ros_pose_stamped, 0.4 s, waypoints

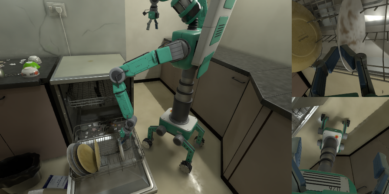R 400 -34 964, 0 0 -100, 0 -100 0, 116. L 216 581 230, 22 33 -92, -52 -76 -40, 4. Base. Camera -344 1086 1103, 49 -70 -52, -81 -59 5
right_pose: {position: {x: 0.4000, y: -0.0340, z: 0.9640}, orientation: {x: 1.000, y: 0.000, z: -0.001, w: 0.001}}
right_gripper: {position: 0.1160}
left_pose: {position: {x: 0.2156, y: 0.5807, z: 0.2299}, orientation: {x: -0.936, y: 0.288, z: -0.059, w: 0.194}}
left_gripper: {position: 0.0039}
base: {forward: 0.0000, left: 0.0000, turn_left: 0.000}

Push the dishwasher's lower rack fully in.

right_pose: {position: {x: 0.3997, y: -0.0341, z: 0.9641}, orientation: {x: 1.000, y: 0.000, z: -0.001, w: 0.000}}
left_pose: {position: {x: 0.2147, y: 0.5805, z: 0.2248}, orientation: {x: -0.936, y: 0.288, z: -0.059, w: 0.194}}
left_gripper: {position: 0.0000}
base: {forward: 0.0000, left: 0.0002, turn_left: 0.000}
